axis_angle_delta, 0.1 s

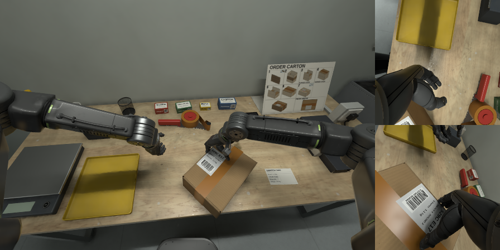R 450 -124 1010, -18 -26 -95, 56 76 -32, 81, tips 13 -11 103, 17 88 105, 2 87 105, -10 90 102, -24 88 86. L 486 110 1068, 75 -37 -54, 40 -40 83, 25, tips 12 -20 104, 17 -58 105, 4 -59 105, -11 -59 102, -23 -61 92. Base. Head 0 49. Camera 134 0 1559, 66 0 -75, 0 -100 0

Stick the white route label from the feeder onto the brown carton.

right position: -1.7 0.4 -0.1; rotation: -0.46 0.87 0.18 0.5; thumb: 0.0 0.1 0.0; index: 0.0 0.2 0.0; middle: 0.3 -0.5 0.1; ring: 0.0 0.0 0.0; little: 0.1 0.1 -0.1
left position: 0.0 0.0 0.0; gripper: 2.6; thumb: 0.0 0.0 0.0; index: 0.0 0.0 0.0; middle: 0.0 0.0 0.0; ring: 0.0 0.0 0.0; little: 0.1 -0.1 0.0
base: 0.0 0.0 0.0
head: -0.1 0.0
